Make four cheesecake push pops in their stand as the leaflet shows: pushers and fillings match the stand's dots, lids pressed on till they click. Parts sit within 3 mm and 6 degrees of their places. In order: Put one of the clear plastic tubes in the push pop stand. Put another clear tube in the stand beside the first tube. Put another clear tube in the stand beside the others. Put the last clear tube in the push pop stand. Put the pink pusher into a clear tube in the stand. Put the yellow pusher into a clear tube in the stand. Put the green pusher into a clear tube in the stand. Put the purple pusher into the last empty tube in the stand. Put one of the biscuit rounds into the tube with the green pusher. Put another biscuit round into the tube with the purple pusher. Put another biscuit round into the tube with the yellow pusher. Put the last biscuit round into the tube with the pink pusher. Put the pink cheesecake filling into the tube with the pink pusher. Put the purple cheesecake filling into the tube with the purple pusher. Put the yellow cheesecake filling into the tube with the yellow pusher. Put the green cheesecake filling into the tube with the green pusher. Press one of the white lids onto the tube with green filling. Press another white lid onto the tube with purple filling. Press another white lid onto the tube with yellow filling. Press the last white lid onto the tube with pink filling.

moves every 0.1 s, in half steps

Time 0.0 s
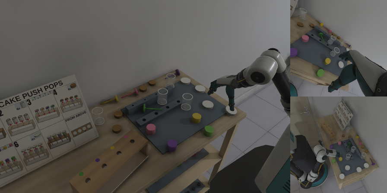C540 R579652423500600499447501585096t515488623i521606624m504606625r487607622l472604602e652652387

R499498498
B499499503
B498498510
B495495521
B493493533
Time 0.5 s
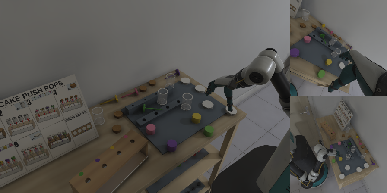C540 R576652422500600499443501583096t515488623i521606624m504606625r487607622l472604602e652652389

B490490543
B489488552
R499496498 B487485561
B485484568
B484483574
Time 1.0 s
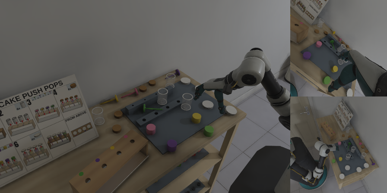C540 R564652415500600499427501569096t515488623i521606624m504606625r487607622l472604602e645652398

B484482578
B483480582
B482480584
B482480584
B483480581
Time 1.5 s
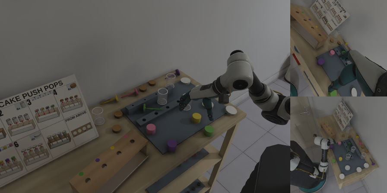C540 R549651402500600499411501545096t515488623i521606624m504606625r487607622l472604602e631652409

B483481579
B484482575
B485484569
B487486561
B489488552
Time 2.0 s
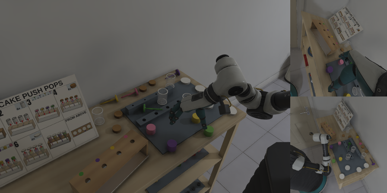C540 R540651388500600500402501521096t515488623i521606624m504606625r487607622l472604602e617652415

B491490544
B493493533
B495495523
B497497511
hold
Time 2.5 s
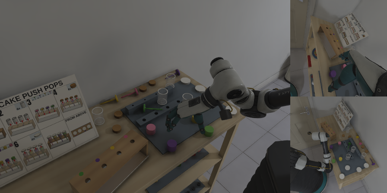C540 R538651382501600500401501512096t515488623i521606624m504606625r487607622l472604602e611652417

hold
B500500500
R499490498e504488507
R501476498e503476505
R501462498e503462505
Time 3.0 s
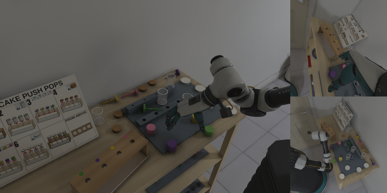C540 R538649382500600500401501512096t515488623i521606624m504606625r487607622l472604602e611651417

R501460496e505458504
R501468496e507466504
hold
hold
hold
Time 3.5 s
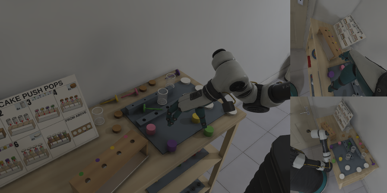C540 R538644382501600500401501512096t515488623i521606624m504606625r487607622l472604602e611645417

R499496498
hold
hold
hold
R500498494498500501500
R498498491493500502500
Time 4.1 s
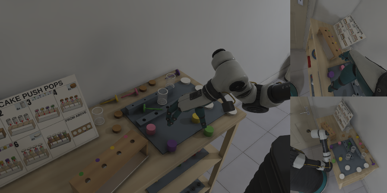C540 R537644382500600499401500512096t515488623i521606624m504606625r487607622l472604602e611645417

R498498487491502504500
R495498480487502502500
R495498474480504503500
R494496469476504506500
R493496467471506506500
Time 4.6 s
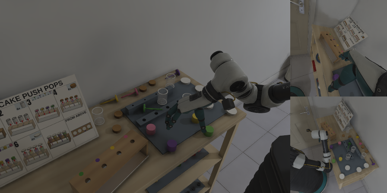C540 R536644377497599486401499514096t515488623i521606624m504606625r487607622l472604602e613645417

R494494463467506505500
R493490459462508504500
R494486455455508504500
R495482453449510504500
R495478453444512501500
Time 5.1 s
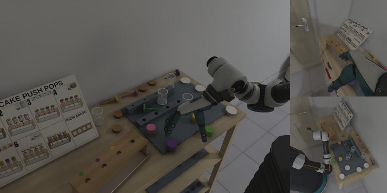C540 R534641366491588454402501521096t515488623i521606624m504606625r487607622l472604602e617646418

R496470455438516499500
R496462457433518495500
R494456463427520492500
R492450469422520488500
R491444479418522487500
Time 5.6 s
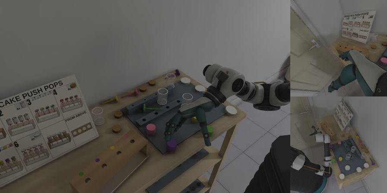C540 R533631355484550415407521530096t515488623i521606624m504606625r487607622l472604602e623645420

R488440492413526484500
R483436508408528478500
R478436525403528475500
R475440545399530473500
R469446564396532470500
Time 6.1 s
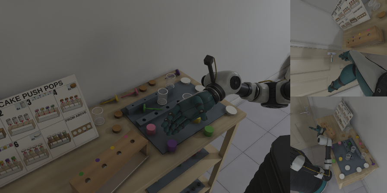C540 R528615358467488406418554522096t515488623i521606624m504606625r487607622l472604602e631644422

R466456582394534470500
R465468600390536469500
R466486619388538468500
R470504633388538468500
R475522645388542470500
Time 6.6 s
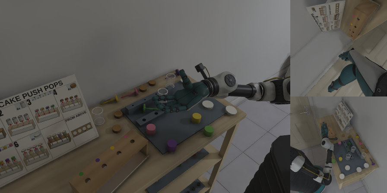C540 R519606388432433468438575476096t515488623i521606624m504606625r487607622l472604602e640641424

R483542655385546473500
R494558659386550478500
R506574662385552480500
R517584659386556484500
R528590651388558491500
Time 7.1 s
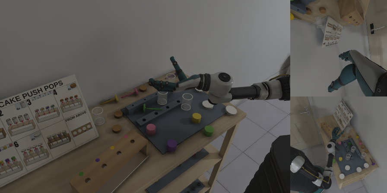C540 R519622432427461557431543441096t515488623i521606624m504606625r487607622l472604602e647638426

R533588638391560496500
R536578621398558502500
R532564601405556506500
R525550580412552510500
R516536561418548512500
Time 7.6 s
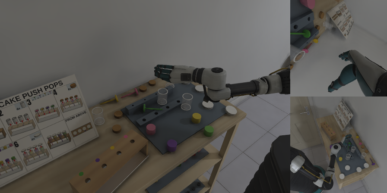C540 R528644462464527589407496464096t515488623i521606624m504606625r487607622l472604602e647633431

R510522544425542514500
R503512532431538516500
R498504522435536515500
R494498515440534514500
R491492508444532513500
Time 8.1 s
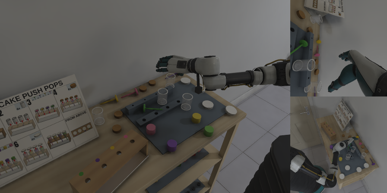C540 R531650470484572568404474505096t515488623i521606624m504606625r487607622l472604602e641627436

R493492504449530512500
R494490500453528512500
R495488496458524509500
R493486494460522507500
R494486492463522506500
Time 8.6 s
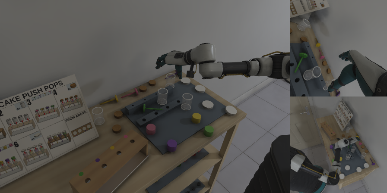C540 R529649469489592537411474537096t515488623i521606624m504606625r487607622l472604602e637621440

R496488491467520505500
R496488491472518504500
R498488491476516504500
R498490491479512502500
R498492491483510501500
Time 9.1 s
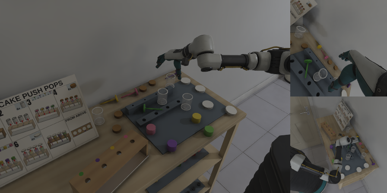C540 R529647467489598516419482555096t515488623i521606624m504606625r487607622l472604602e635617443

R498490491485508500500
R498492493489508501500
R499494496494504500500
hold
hold
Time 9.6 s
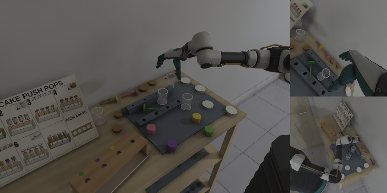C540 R528646466489599508422486561096t515488623i521606624m504606625r487607622l472604602e634616443

hold
hold
R499496496
R500494494
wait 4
Rr500499500
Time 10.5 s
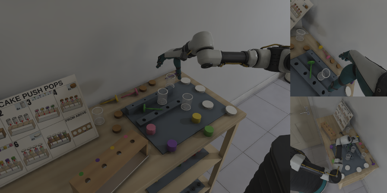C540 R529646465489599508422486560096t515488623i521606624m504606625r487607622l472604602e634616443

Ri501500500m501500500r500480501l501492504
Ri502500500r501448487l503463506
Ri502500500m502500500r502439457l507439486
Rr502461448l506449460
Rr502488463l504476457
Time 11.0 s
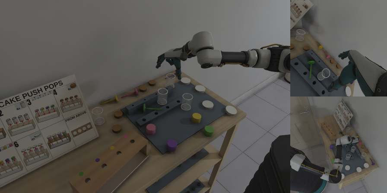C540 R529646465489599508422486561096t515488623i523606624m506606625r490540575l479539578e634616443

Rr501499489l500497473
Rr500500498l500501490
R499498498t500505501i500493501m500494500r500500497l500501496
R498504499t500512501i500487501m500488500
R497510503498500499500t500508501i501493501m500488500
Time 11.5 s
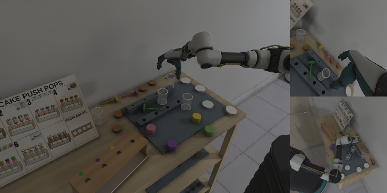C540 R528647465489599508422487561085t515496624i523595626m506597625r490540567l478539560e633617443

R495520505497500497500t500506500i501496500m500495500
R491528508497500495500t500503500i500498500m500499500
R489540509496502493500t500514501i499493500m500495500r500501498l500500498
R488546511496502493500t500505501i500499500m500497500r500500499l500500499
R488552511494500492500t500498500m500499500r500500501
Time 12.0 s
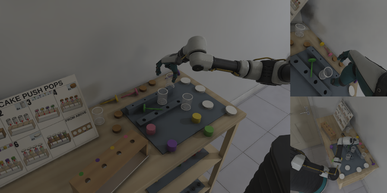C540 R526656468494600504421493561070t515506625i524591626m506591625r490540565l478539559e627628437

R490554512494500490500r500500501
R491552510494500492500l501500501
R490552507494500492500m500501500
R492550506
R495552505
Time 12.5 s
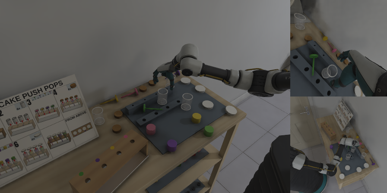C540 R524670471500600499421501561076t515501625i524592626m506592625r490540566l479539560e619636429

R497550503
R499548502
R500540500
R500534500
R501526498
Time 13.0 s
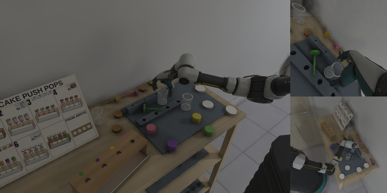C540 R524681471500600499421501561077t515501625i524592626m506592625r490540566l479539560e617640425

R501516498
R502508499
R501500498
hold
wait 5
R502496499
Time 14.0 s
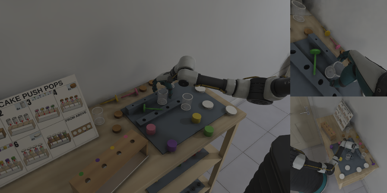C540 R524683472500600500421500561077t515501625i524592626m506592625r490540566l479539560e617641423

hold
hold
hold
Rt500503500i500496500m500495500
hold
Rt500503500i500496500m500495500
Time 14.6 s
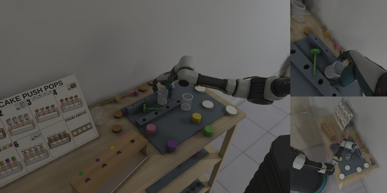C540 R524683472500600500421500561070t515503625i524589626m506588625r490540566l479539560e617641424

Rt500503500i500496500m500495500
Rt500503500i500496500m500495500
Rt500503500i500496500m500495500
Rt500503500i500496500m500495500
Rt500503500i500496500m500495500
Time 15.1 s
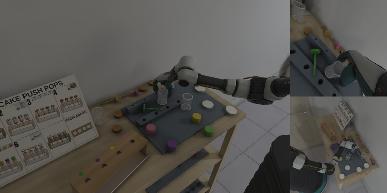C540 R524683472500600500421500561059t515508625i524582626m506580625r490540566l479539560e617641424

Rt500504500i500495500m500495500
Ri500495500m500495500
Rt500504500i500495500m500495500
Rt500504500i500494500m500495500
Rt500504500i500494500m500495500
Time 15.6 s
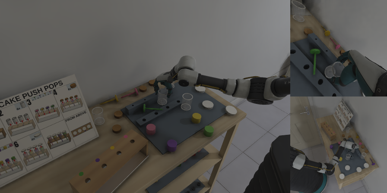C540 R524683472500600500421500561047t515512625i524574626m506573626r490540566l479539560e617641424

Rt500499500i500494500m501500500
R501496496t500504499i500499499m500499499
Rt500509499i499498499m500497499r500500498l500500498
Rt501513499i499497499m500495499r500500497
Ri499495499r500500497l500500497
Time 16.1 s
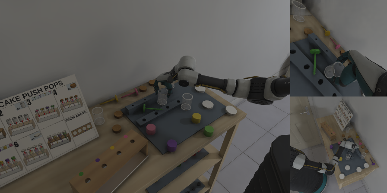C540 R524683472500600500421500561045t515513624i524574625m506573625r490540564l479539558e617641424

Ri500494499m500493498r500500497
R501494498r500500497l501500498
R501488498t500511499r500500497l501501498
R499478498
R499466496m500494499r500500497l500500498
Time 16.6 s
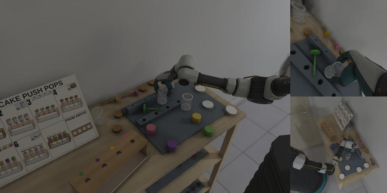C540 R524681471500600500421500561045t515513624i524573625m506572625r491540560l479540555e617640424

R497456495
R496444491r500501497l500500498
R494436486
R491428474500498500500
R484428460500494500500m500494498r499501499l500501499
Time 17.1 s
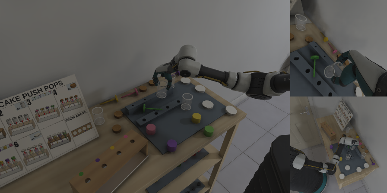C540 R522667468500600500421500561045t515513624i524573625m506572626r491541557l479540552e617637427

R471438440500490500500
R459454424499486498500
R451466415499482498500t501511499i499494499r500502499l500501499
R450472413501480498500
R450478411500480500500
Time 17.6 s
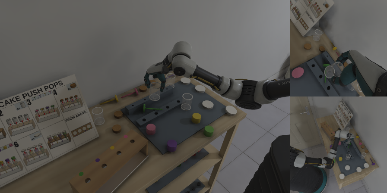C540 R511658450501600500413501550045t515513624i524573625m506572625r490543556l478542551e604641418

R450480411500480500500
R452480412498478499500
R453480410498476499500
R455480410501474498500
R453480408500474500500
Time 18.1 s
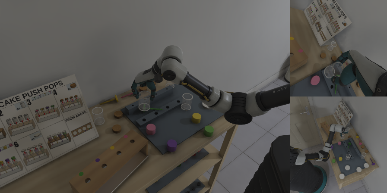C540 R499654428502600500405502531045t516513624i524573625m506572625r490543556l478542551e589644401

R453482408500474500500
R455484410500474500500
R457486411501474498500
R457488411498474499500
R452488412498474499500
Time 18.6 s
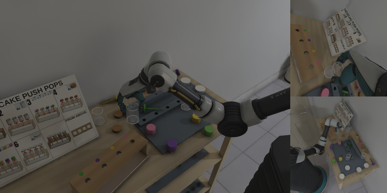C540 R489651409503600499401503512045t516513624i524573625m506572625r490543556l478542551e577641385

R452486414500476500500
R452484414500478500500
R451484409500478500500
R451486409500478500500
R453490410500480500500
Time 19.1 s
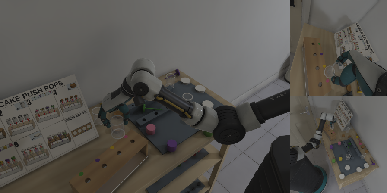C540 R475649386504600500401504491045t516513624i524573625m506572625r490543556l478542551e567633371

R455492408500482500500
R455490408500484500500
R453492408499486502500
R454496414499490502500
R455500418
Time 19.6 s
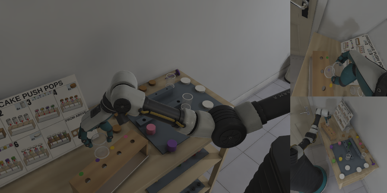C540 R463648364504600500402504479045t516513624i524573625m506572625r490543556l478542551e560622360

R456500421
R461506431
R469512441
R479518457
R486522469
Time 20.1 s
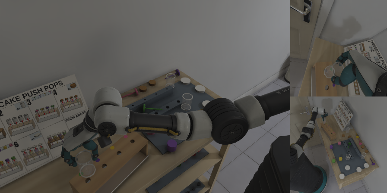C540 R454652350504600500402504479045t516513624i524573625m506572625r490543556l478542551e555610354

R493520481
R499516489
R502506494
hold
hold
R502496499
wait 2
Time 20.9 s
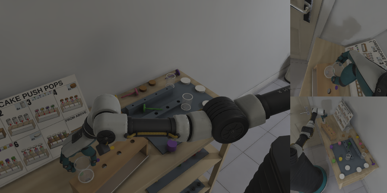C540 R453655348504600500402504479045t516513624i524573625m506572625r490543556l478542551e554608353

R505498497502500501500
R505502495504500501500
R507506491504500501500
R507506491506500502500
R506508493
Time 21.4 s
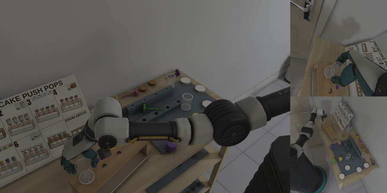C540 R454657348503600503402504479045t516513624i524573625m506572625r490543556l478542551e555609352

R505510497
R505510497
R503510497
R503508497
R503508497
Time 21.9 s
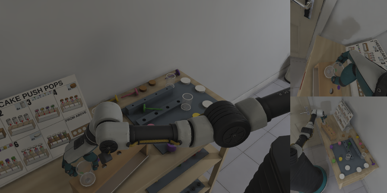C540 R454660348503600503402504479045t516513624i524573625m506572625r490543556l478542551e556610352

R502506499
R502502499
R502498499
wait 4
R505496497
hold
